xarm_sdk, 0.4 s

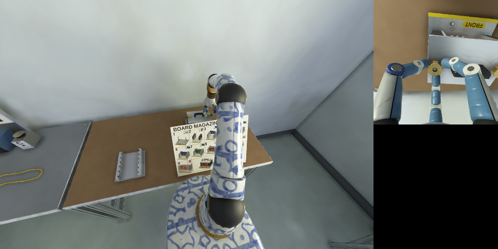R 611 -172 971, 0 1 -100, 54 84 1, 27, tips 0 -23 146, 18 10 147, -19 11 146. Base. Camera 16 132 1595, 64 -16 -75, -24 -97 0
arm.set_servo_cartesian([611.3, -172.4, 971.1, 179.6, -0.1, 147.1])
arm.set_gripper_position(164)
arm.move_thumb(0.0, -22.6, 146.0)
arm.move_index(18.2, 9.5, 146.6)
arm.move_middle(-18.8, 11.5, 145.9)
base.move(0.0, 0.0, 0.0)

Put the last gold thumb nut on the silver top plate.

arm.set_servo_cartesian([612.5, -172.3, 977.7, 179.5, -0.1, 147.1])
arm.set_gripper_position(170)
arm.move_index(18.0, 10.1, 146.4)
arm.move_middle(-18.7, 11.5, 145.7)
base.move(0.2, 0.0, 0.0)
